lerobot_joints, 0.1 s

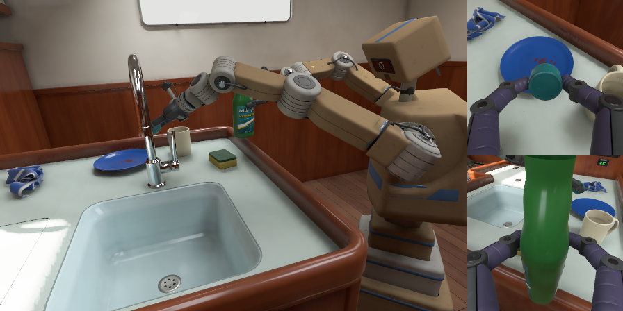R joints 133 9 -118 78 2 11 -142, 543 125 178, 38 89 -27, 92 -39 0, 44, tips 0 -30 145, 0 30 146. L joints 125 -7 109 36 52 0 -33, 750 352 139, 85 3 -52, 4 -100 0, 32, tips 0 25 145, 0 -24 146. Torso joints 295. Camera 129 971 353, 45 -82 -36, -88 -46 -5
{"right_j1.pos": 133.2, "right_j2.pos": 8.6, "right_j3.pos": -117.9, "right_j4.pos": 78.5, "right_j5.pos": 2.0, "right_j6.pos": 10.8, "right_j7.pos": -141.8, "right_grip.pos": 35, "right_thumb_x.pos": 0.0, "right_thumb_y.pos": -30.3, "right_thumb_z.pos": 145.4, "right_index_x.pos": 0.0, "right_index_y.pos": 30.1, "right_index_z.pos": 145.6, "left_j1.pos": 125.2, "left_j2.pos": -6.5, "left_j3.pos": 109.0, "left_j4.pos": 35.9, "left_j5.pos": 51.8, "left_j6.pos": 0.4, "left_j7.pos": -33.0, "left_grip.pos": 25, "left_thumb_x.pos": 0.0, "left_thumb_y.pos": 24.6, "left_thumb_z.pos": 145.1, "left_index_x.pos": 0.0, "left_index_y.pos": -23.5, "left_index_z.pos": 145.6, "t1.pos": 295.1}

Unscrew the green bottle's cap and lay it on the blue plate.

{"right_j1.pos": 133.1, "right_j2.pos": 8.6, "right_j3.pos": -118.0, "right_j4.pos": 78.5, "right_j5.pos": 2.1, "right_j6.pos": 10.8, "right_j7.pos": -141.8, "right_grip.pos": 23, "right_thumb_x.pos": 0.0, "right_thumb_y.pos": 1.2, "right_thumb_z.pos": 134.1, "right_index_x.pos": 0.0, "right_index_y.pos": -15.7, "right_index_z.pos": 121.7, "left_j1.pos": 125.1, "left_j2.pos": -6.7, "left_j3.pos": 109.0, "left_j4.pos": 36.2, "left_j5.pos": 51.7, "left_j6.pos": 0.1, "left_j7.pos": -33.1, "left_grip.pos": 13, "left_thumb_x.pos": 0.0, "left_thumb_y.pos": -5.8, "left_thumb_z.pos": 131.4, "left_index_x.pos": 0.0, "left_index_y.pos": 19.3, "left_index_z.pos": 121.7, "t1.pos": 295.1}
